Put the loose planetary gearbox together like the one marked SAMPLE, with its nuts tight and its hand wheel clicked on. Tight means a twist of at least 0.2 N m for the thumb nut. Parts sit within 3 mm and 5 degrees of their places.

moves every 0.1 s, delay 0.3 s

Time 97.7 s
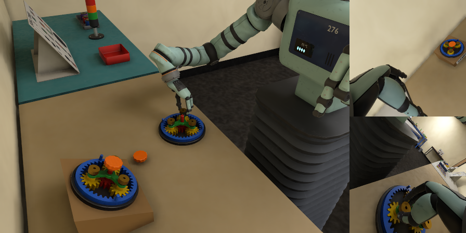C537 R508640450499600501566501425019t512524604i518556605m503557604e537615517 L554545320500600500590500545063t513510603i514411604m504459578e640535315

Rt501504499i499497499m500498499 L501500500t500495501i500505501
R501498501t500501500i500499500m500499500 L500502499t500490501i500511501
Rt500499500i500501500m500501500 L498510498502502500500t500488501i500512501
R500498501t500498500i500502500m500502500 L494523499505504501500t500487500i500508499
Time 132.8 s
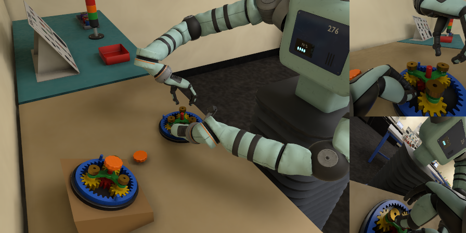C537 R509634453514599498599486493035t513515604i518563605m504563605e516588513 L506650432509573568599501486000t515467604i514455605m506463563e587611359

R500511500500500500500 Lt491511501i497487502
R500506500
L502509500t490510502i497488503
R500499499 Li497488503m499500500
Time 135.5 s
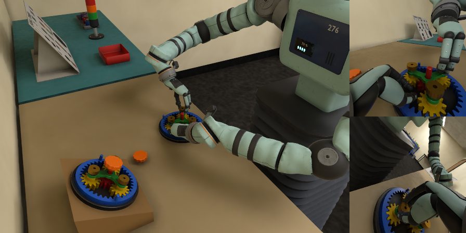C537 R508640453507599490558488419017t512524604i518554605m503554605e529597531 L506650432509572568599500486001t513470604i513450606m505463562e587610359

R500500501499545500500e527509517 L502510500498500499500t486511500
R501499500499541500500 Li498493501
R501499500500542501500e528533494 L502509500t486510500
R500499500500546501500m501492497 L502509500i498493501
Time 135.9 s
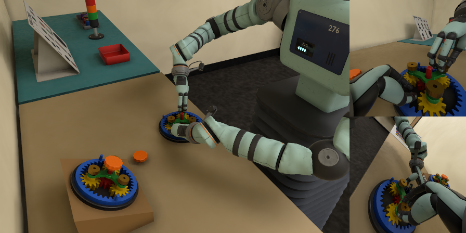C537 R508640453498599488486488402016t513526604i519554605m503554605e543598545 L506650432509572569599500486002t513470605i513449607m505463562e587610359

R500499500499542501500t501502499i499497499m501498499 Lt489506500i498496500
R500500500499532501500t500498501i500503501m500502501 Lt492503500i499500499
R500499500501487500500t500497501i500506501m500504501e491487509 L500500501500500500500t498498500i500504499
Rt500495500i501507500m500506500 Lt499497499i501506498
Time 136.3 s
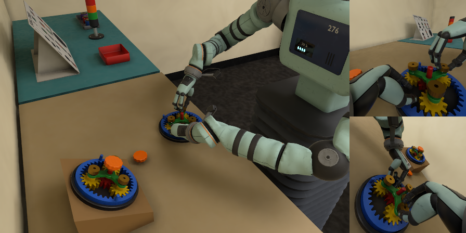C537 R507639454490599492425487435014t512526603i518551605m503553605e557615540 L506650432510573568599500486009t508476605i512444607m505463562e587610359

R498499502t500495500i500506500m500505500 Lt500497499i501505499
Rt500494500i500506500m500505500 Lt500496499
Rt500495500i499505500m500505500 Lt500496499i500502500
Lt500496499
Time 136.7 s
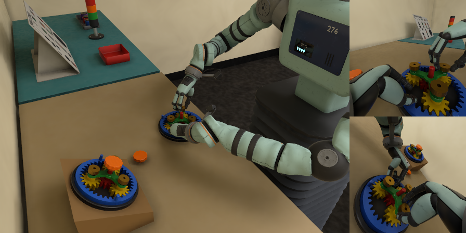C537 R507640454491599491433487427025t512521604i519558605m503559605e555612542 L505649432510573568599499486004t510474605i513450606m505463562e586610359

L501502500
L501505500t500498500
L501506500
L501506501
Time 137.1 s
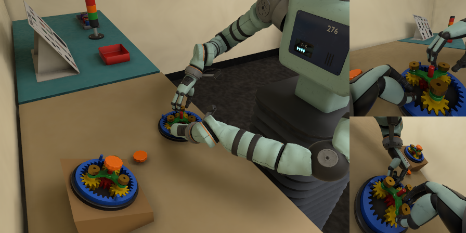C537 R507639454491599491433487427035t512516604i518563605m503563606e555612542 L506650432510573568599500486000t513470604i513452606m505463562e587610359

L501507501
L501508501
Lt496499499
Lt495499499i499498500
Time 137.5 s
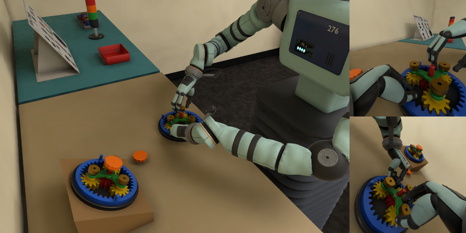C537 R507639454491599491433487427035t512516604i518563605m503564606e555612542 L506650432509572568599500486000t515469605i514453605m505463562e587610359

Lt494499499i499497500
hold
R500498500500499500500 Lt493499499
R499495500500485499500 L502508500i499497501
R497491500500468499500 Lt496497499i499500500
R496492502499460499500e471457513 Lt498492497i501506498m500500498
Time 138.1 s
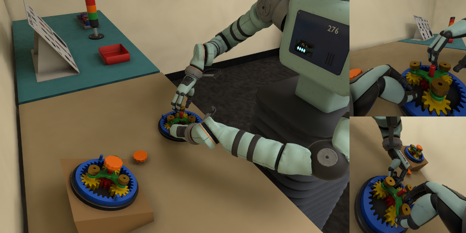C537 R507639454491599491433487427035t512516604i518563605m503564606e555612542 L505650432509572569599500486000t515469604i514453605m505463562e587610359

R497495502499458499500e475468503 L502509500t499486495i502512495m500500497
R498497500499457500500e476482492 Lt499485494i502514494
R499497499499457500500 Lm500500497
R500497499499457499500
